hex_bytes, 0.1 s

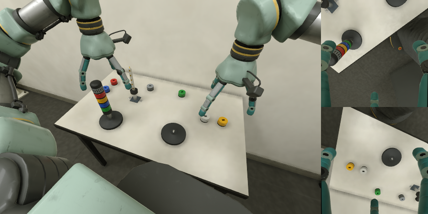R 190 298 303, -1 100 0, -88 -1 47, 142, tips 0 -82 147, 71 41 147, -71 41 147. L -180 272 392, 0 100 0, 88 0 -47, 142, tips 0 82 147, 71 -41 147, -71 -41 147. Base. Head 28 46. Camera 1388, 0 73 69, 100 0 0

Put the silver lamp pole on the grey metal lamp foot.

7FB80F8028078028000008008008008008008008008008008057F18078008008000008008008008008008008008008008418CB8A1800800
